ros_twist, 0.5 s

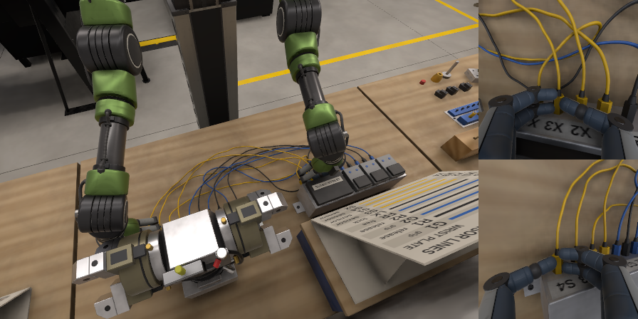R 600 -379 36, -10 35 -93, -8 93 36, 4, tips 0 -11 128, 12 9 131, -12 11 131. L 602 139 36, -5 -18 -98, 6 98 -18, 3, tips 0 10 127, 12 -10 130, -12 -11 132. Base. Camera 854 -192 691, -52 18 -84, 34 94 -1

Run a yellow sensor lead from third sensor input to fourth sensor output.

right_twist: {linear: {x: -0.020, y: 0.000, z: -0.006}, angular: {x: 0.00, y: 0.00, z: 0.00}}
right_gripper: {position: 0.000}
right_thumb: {thumb_x: 0.000, thumb_y: -0.003, thumb_z: 0.003}
right_index: {index_x: 0.000, index_y: 0.004, index_z: 0.002}
right_middle: {middle_x: 0.000, middle_y: 0.003, middle_z: 0.002}
left_twist: {linear: {x: -0.024, y: -0.001, z: -0.005}, angular: {x: 0.00, y: 0.00, z: 0.00}}
left_gripper: {position: 0.000}
left_thumb: {thumb_x: 0.000, thumb_y: 0.003, thumb_z: 0.003}
left_index: {index_x: 0.000, index_y: -0.003, index_z: 0.002}
left_middle: {middle_x: 0.000, middle_y: -0.003, middle_z: 0.002}
cmd_vel: {linear: {x: 0.003, y: 0.000}, angular: {z: 0.001}}
